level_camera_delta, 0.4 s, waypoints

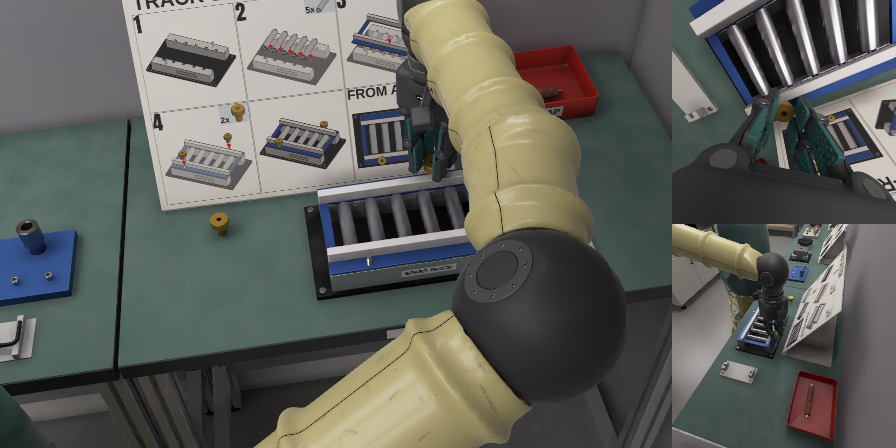R 75 766 797, 1 100 -1, -84 1 54, 22. Camera 1700, -5 74 67, 100 7 0

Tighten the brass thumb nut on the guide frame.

R500500501500573500478
